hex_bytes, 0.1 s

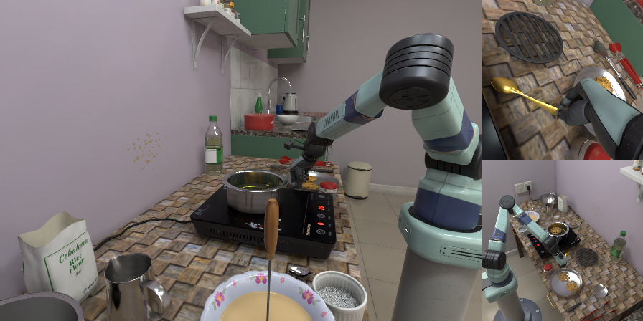R 213 358 858, -3 98 -22, -26 20 94, 0, tips 15 39 124, 16 52 126, 7 44 74, -10 41 66, -22 39 60. Camera 380, 0 27 96, 100 0 0

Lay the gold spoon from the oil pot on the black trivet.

80F7F07D1800800800FFF7FF7EE808800825801800800800800800800800800800
